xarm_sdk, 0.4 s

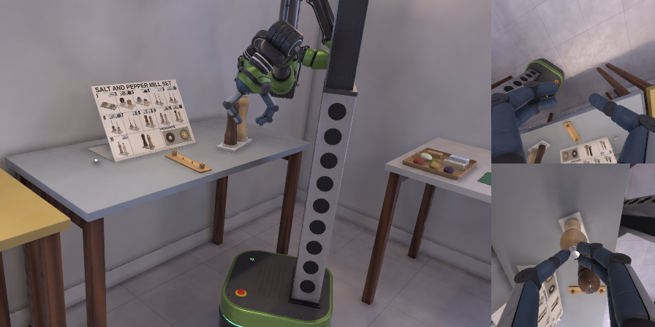R 284 -252 249, -1 0 -100, -89 46 1, 12, tips 0 -15 146, 12 14 147, -12 15 146. L 118 554 312, 0 0 -100, 87 50 0, 42, tips 0 30 129, 12 -29 131, -12 -29 131. Base. Camera -55 1635 605, 15 -93 -35, -98 -19 9
right.set_servo_cartesian([284.3, -252.1, 248.6, 179.5, -0.3, -117.7])
right.set_gripper_position(84)
right.move_thumb(0.0, -14.9, 145.8)
right.move_index(11.5, 14.4, 147.0)
right.move_middle(-11.5, 14.8, 146.3)
left.set_servo_cartesian([118.2, 553.6, 312.3, -179.9, 0.2, 119.8])
left.set_gripper_position(280)
left.move_thumb(0.0, 30.1, 129.4)
left.move_index(11.5, -28.7, 130.8)
left.move_middle(-11.5, -28.6, 130.7)
base.move(0.0, 0.0, 0.0)

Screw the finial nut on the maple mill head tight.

right.set_servo_cartesian([284.0, -254.8, 247.4, 180.0, -0.3, -170.6])
right.set_gripper_position(77)
right.move_thumb(0.0, -14.9, 144.8)
right.move_index(11.5, 13.4, 146.0)
right.move_middle(-11.5, 14.4, 146.3)
left.set_servo_cartesian([118.4, 552.5, 312.8, -179.9, 0.1, 119.8])
left.set_gripper_position(281)
left.move_thumb(0.0, 30.1, 129.3)
left.move_index(11.5, -28.5, 130.8)
left.move_middle(-11.5, -28.3, 130.7)
base.move(0.1, -0.1, 0.0)
